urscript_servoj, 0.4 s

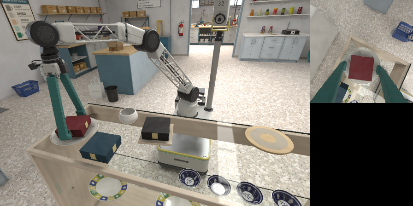R joints 27 39 46 0 94 43, 947 -449 50, 0 0 -100, -94 -34 0, 165. Torso joints 180. Camera 1420 144 502, -83 -29 -48, -31 95 -4
servoj([0.4699, 0.6859, 0.8102, 0.0031, 1.6423, 0.7505])
rq_move(34)
set_torso([0.180])

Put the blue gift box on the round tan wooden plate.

servoj([0.4663, 0.6961, 0.7338, 0.0030, 1.7078, 0.7587])
